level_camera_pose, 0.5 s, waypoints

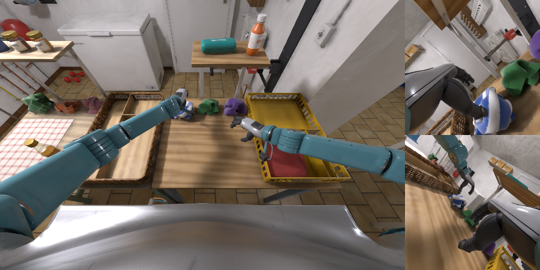R 162 509 340, -25 93 29, -56 -38 74, 59, tips 15 10 125, 21 84 126, 4 84 125. L -96 529 552, 4 92 40, -10 40 -91, 72, tips 15 -5 125, 21 -91 126, 4 -92 125. Base. Head 0 57. Camera 661, 0 84 54, 100 0 0
R541627335475593529444462574059t500500500i500500500m500500500 L476632388504592540490540409072t500500500i500500500m500500500 B500500500 E500500

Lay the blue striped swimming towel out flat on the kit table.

R543627332472591532442457569062t500498500i500501500m500501500 L476638390504591542492542410078t500505499i500497499m500499500
